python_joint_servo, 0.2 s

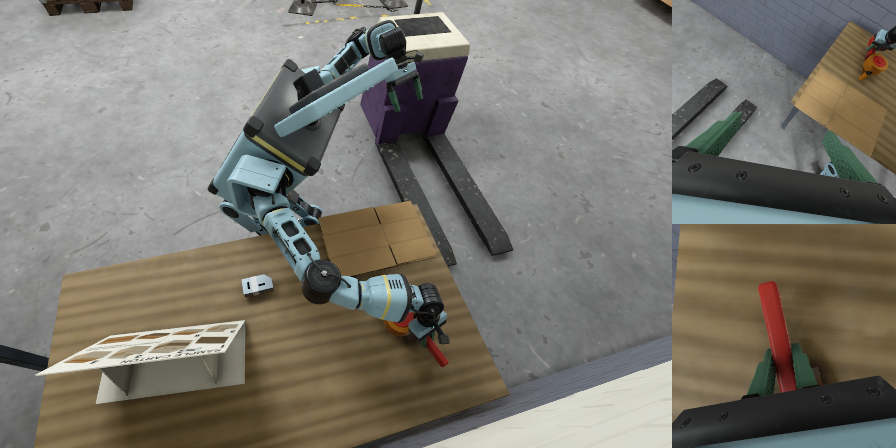R joints 118 47 -97 63 72 -70 63, 682 -474 43, 28 -25 -93, -67 -74 0, 22. L joints 147 73 -73 127 106 -81 25, 435 259 353, 52 -37 -77, -58 -82 0, 110. Torso joints 347. Base. Camera 409 -804 1115, -10 53 -84, 96 27 5
right.servo_j([2.065, 0.822, -1.688, 1.100, 1.264, -1.224, 1.097])
right.gripper.move(0.022)
left.servo_j([2.564, 1.277, -1.276, 2.212, 1.852, -1.416, 0.436])
left.gripper.move(0.110)
torso.move(0.347)
base.move(0.000, 0.000, 0.000)

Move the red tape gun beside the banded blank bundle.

right.servo_j([2.105, 0.860, -1.666, 1.169, 1.275, -1.272, 1.054])
right.gripper.move(0.000)
